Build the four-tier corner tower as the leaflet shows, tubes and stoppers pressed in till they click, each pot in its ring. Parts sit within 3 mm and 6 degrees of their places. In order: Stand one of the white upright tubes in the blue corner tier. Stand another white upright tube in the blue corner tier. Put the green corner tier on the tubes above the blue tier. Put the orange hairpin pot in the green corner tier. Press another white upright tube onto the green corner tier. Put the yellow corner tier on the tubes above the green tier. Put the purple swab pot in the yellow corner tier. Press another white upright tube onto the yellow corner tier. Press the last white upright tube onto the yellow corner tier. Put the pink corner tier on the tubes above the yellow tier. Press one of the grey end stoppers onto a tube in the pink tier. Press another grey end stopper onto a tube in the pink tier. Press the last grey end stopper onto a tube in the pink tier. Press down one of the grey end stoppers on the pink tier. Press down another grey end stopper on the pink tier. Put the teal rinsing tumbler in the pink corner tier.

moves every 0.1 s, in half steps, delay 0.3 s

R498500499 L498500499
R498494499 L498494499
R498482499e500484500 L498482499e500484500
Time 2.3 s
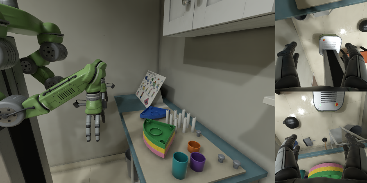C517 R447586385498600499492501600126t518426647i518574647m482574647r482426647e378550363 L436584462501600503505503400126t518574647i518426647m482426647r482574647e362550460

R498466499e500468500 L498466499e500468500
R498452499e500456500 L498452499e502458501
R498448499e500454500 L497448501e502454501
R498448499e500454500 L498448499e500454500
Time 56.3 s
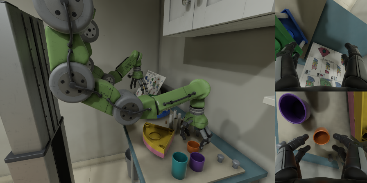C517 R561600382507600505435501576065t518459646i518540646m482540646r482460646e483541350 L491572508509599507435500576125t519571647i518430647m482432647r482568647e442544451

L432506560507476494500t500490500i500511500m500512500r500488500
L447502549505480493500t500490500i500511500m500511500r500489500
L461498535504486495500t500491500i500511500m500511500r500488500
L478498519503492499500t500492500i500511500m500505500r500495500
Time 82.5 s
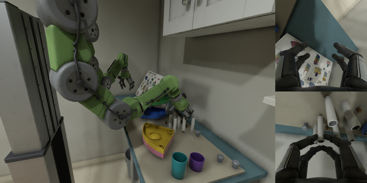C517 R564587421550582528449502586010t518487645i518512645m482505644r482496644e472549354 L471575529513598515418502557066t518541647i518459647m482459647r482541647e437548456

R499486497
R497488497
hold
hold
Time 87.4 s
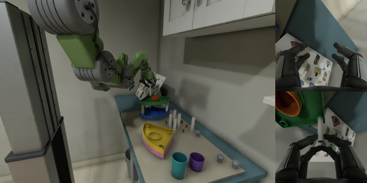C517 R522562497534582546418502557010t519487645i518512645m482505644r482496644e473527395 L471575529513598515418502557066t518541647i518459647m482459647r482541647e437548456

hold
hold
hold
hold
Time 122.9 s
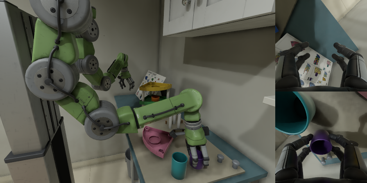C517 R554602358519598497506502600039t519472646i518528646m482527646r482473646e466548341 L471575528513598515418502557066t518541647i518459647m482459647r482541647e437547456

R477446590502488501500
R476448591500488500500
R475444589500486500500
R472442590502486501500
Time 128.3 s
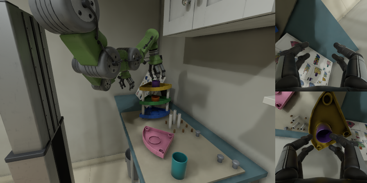C517 R529541468519598509454500589041t518472647i518529647m482529647r482471647e482507398 L471575529513598515418502557066t518541647i518459647m482459647r482541647e437547456

R552568425505492487500t500505500i500493499m500493499r500507499
R553572434505492487500t500499501i500503501m500503501r500498501
R553574443507492488500r500498501
R556576448508494486500
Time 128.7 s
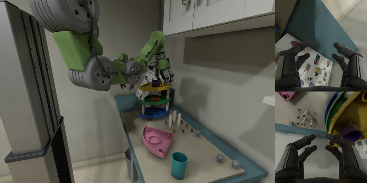C517 R540547451526595516450499586026t518478646i518520646m482520645r482479645e482519384 L471575528513598515418502557066t518541647i518459647m482459647r482541647e437547456

R558582454508494486500
R558586460508492486500
R547580471507494488500
R533572480506496489500
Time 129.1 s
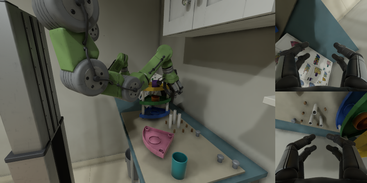C517 R552563440534592522445501584028t518478646i518522646m482522646r482478646e481532372 L471575529513598515418502557066t518541647i518459647m482459647r482541647e437547456

R518556487
R507542492
R501524496
R499512497501500498500
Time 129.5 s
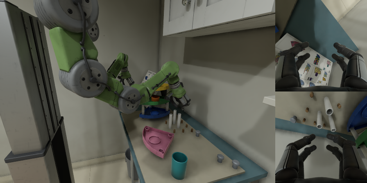C517 R561579435539588527442501581029t518478646i518523646m482522646r482478646e480540365 L471575528513598515418502557066t518541647i518459647m482459647r482541647e437547456

hold
hold
R499498497
hold
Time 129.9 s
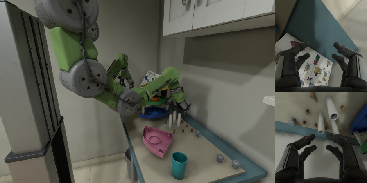C517 R562584435540588527442502581029t518478646i518523646m482522646r482478646e480542364 L471575529513598515418502557066t518541647i518459647m482459647r482541647e437547456

hold
hold
hold
R498498499
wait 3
R495510496
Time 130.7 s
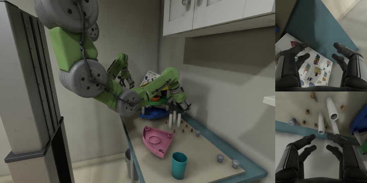C517 R562584435540588527442502581029t518478646i518523646m482522646r482478646e480542364 L471575529513598515418502557066t518541647i518459647m482459647r482541647e437547456

R493522495
R495528496
R497524497t500502500i500498500m500499500r500503500
R500516496t500508500i500493500m500493500r500505500
R500510496t500509500i500490500m500490500
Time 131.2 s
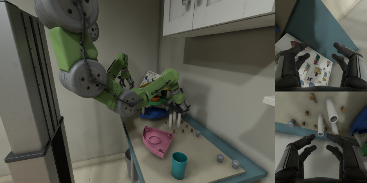C517 R561586435540588527442502581029t518478646i518523646m482522646r482478646e479543364 L471575529513598515418502557066t518541647i518459647m482459647r482541647e437547456

Rt500504500i500496500m500496500r500505500
Rt500503500i500496500m500496500r500505500
R497500497t500499500i500501500m500496500r500505500
Rr500505500
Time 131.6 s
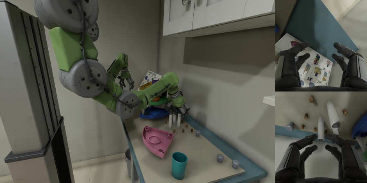C517 R561590434540588527442502581017t518484646i518517646m482517646r482482647e479544363 L471575529513598515418502557066t518541647i518459647m482459647r482541647e437547456

Rt500501500i500498500m500499500r500501500
R501494498t500515494i500480491m500483492r500518491
R501488498t500527486i500463479m500467479r500534478
R501476498t500533480i500456469m500461471r500539470
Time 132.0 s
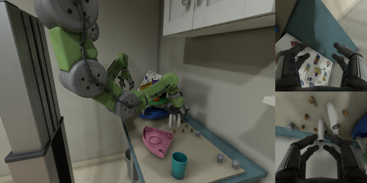C517 R561591434540588527442502581016t518484647i518517647m482512646r482487647e478544363 L471575529513598515418502557066t518541647i518459647m482459647r482541647e437547456

R499464497t500530482i500458472m500468476r500532476
R497446501500498500500t500529483i500459473m500469478r500531478
R493430506500496500500t500528484i500461475m500470480r500530480
R484414515500494500500t500527484i500461476m500471480r500529480
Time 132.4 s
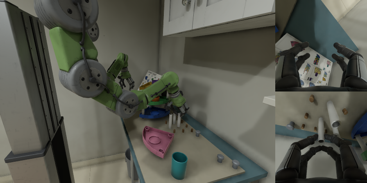C517 R561588434540588527442502581010t518488646i518514645m482505642r482496642e479543363 L471575529513598515418502557066t518541647i518459647m482459647r482541647e437547456

R474408522500494500500t500527485i500462477m500471481r500529481e506466519
R470404529500494500500
R466406532499492502500t500526485m500472482r500528482
R465404536500492500500t500526486i500463478
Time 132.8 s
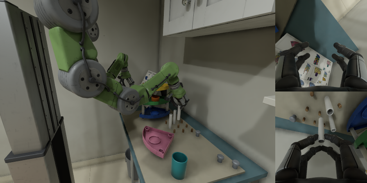C517 R560575436540587528440502580010t518488646i518514645m482505643r482495642e480540365 L471575529513598515418502557066t518541647i518459647m482459647r482541647e437547456

R462408537500492500500t500525486m500473482r500527482
R459408540500494500500
R457408541499494502500
R455410547499492502500
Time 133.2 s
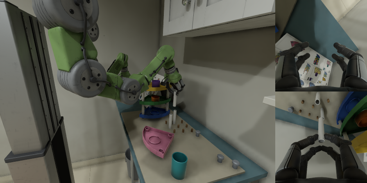C517 R553553444538587530435502576010t518488646i518514646m482505643r482495643e481531372 L471575529513598515418502557066t518541647i518459647m482459647r482541647e437547456

R455414551500492500500
R452422553500492500500
R450428554500492500500
R445434561500492500500
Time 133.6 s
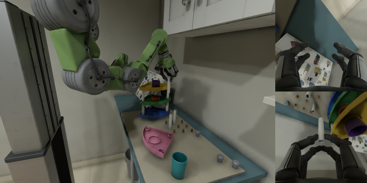C517 R545537453536588532432502573010t518488646i518514646m482505643r482495643e482523379 L471575529513598515418502557066t518541647i518459647m482459647r482541647e437547456

R444440569502492501500
R447458578502494501500
R453478585502494501500
R460508590500492500500
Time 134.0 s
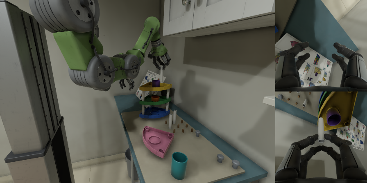C517 R534520467535588534427502569010t518488646i518514646m482505643r482495643e480510391 L471575529513598515418502557066t518541647i518459647m482459647r482541647e437547456

R467534588502492501500
R477552573503494499500
R485554550503494499500
R493548525
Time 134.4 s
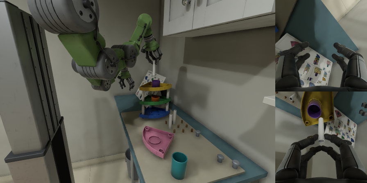C517 R526517484533588535425502566010t518488646i518514646m482505643r482495643e478503400 L471575529513598515418502557066t518541647i518459647m482459647r482541647e437547456

R497538507
R500526500
R499512497
R499504497
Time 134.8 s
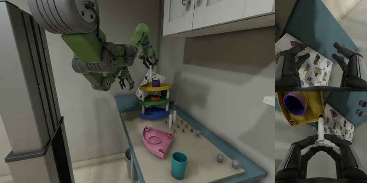C517 R522529496532588536422502563010t518488646i518514646m482505643r482495643e476505405 L471575529513598515418502557066t518541647i518459647m482459647r482541647e437547456

hold
hold
hold
hold
